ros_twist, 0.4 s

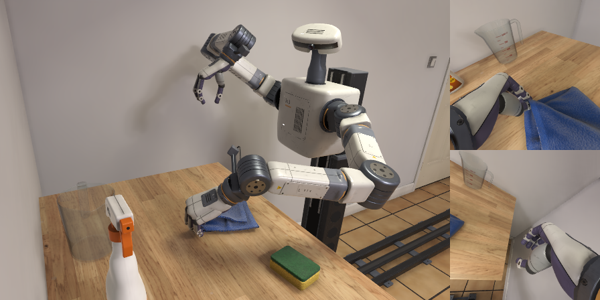R 490 -7 267, 0 0 -100, 97 -23 0, 32, tips 15 23 125, 21 70 125, 4 70 125, -13 71 122, -28 73 109. L 653 320 31, -8 -41 -91, -98 19 0, 0, tips 16 -37 126, 23 -50 126, 4 -50 126, -13 -47 122, -28 -49 110. Camera 915 981 521, -41 -83 -38, -90 43 4

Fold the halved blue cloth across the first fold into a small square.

right_twist: {linear: {x: 0.000, y: 0.000, z: 0.000}, angular: {x: 0.00, y: 0.00, z: 0.00}}
right_gripper: {position: 0.032}
right_thumb: {thumb_x: 0.000, thumb_y: 0.000, thumb_z: 0.000}
right_index: {index_x: 0.000, index_y: 0.000, index_z: 0.000}
right_middle: {middle_x: 0.000, middle_y: 0.000, middle_z: 0.000}
right_ring: {ring_x: 0.000, ring_y: 0.000, ring_z: 0.000}
right_little: {little_x: 0.000, little_y: 0.000, little_z: 0.000}
left_twist: {linear: {x: 0.000, y: 0.000, z: 0.000}, angular: {x: 0.00, y: 0.00, z: 0.00}}
left_gripper: {position: 0.021}
left_thumb: {thumb_x: -0.005, thumb_y: 0.078, thumb_z: 0.018}
left_index: {index_x: 0.002, index_y: -0.070, index_z: 0.013}
left_middle: {middle_x: -0.001, middle_y: -0.052, middle_z: 0.006}
left_ring: {ring_x: 0.000, ring_y: -0.042, ring_z: 0.001}
left_little: {little_x: -0.001, little_y: -0.040, little_z: 0.000}
